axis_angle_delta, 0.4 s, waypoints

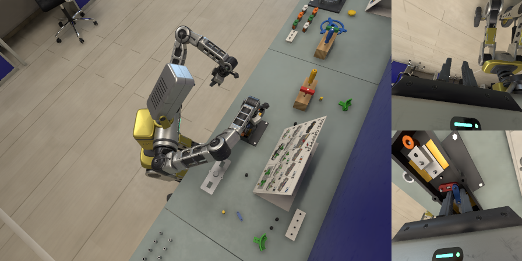R 479 52 97, 0 0 -100, 62 -79 0, 18. L 273 319 144, -51 13 -85, -25 -97 0, 26. Base. Camera 375 -619 1316, -14 46 -88, 99 5 -13

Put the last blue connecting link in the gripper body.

right position: 0.0 -0.2 2.5; gripper: 3.2
left position: -0.1 0.1 0.0; rotation: 0.15 0.13 0.98 0.5
base: 0.0 0.0 0.1
